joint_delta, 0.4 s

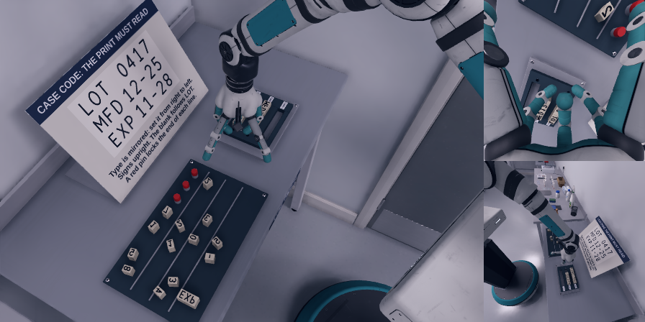R joints -4 54 86 7 43 5, 646 64 78, -5 8 -100, 99 -11 -6, 91, tips 0 -119 127, 112 -36 129, 13 18 147, 13 -17 94, -21 -7 147. Torso joints 855. Base. Camera 194 454 849, 41 -37 -83, -66 -75 0

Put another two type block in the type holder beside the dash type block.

R393507500464514288501t500500500i500500500m500500500r500500501l500500499 B500500500
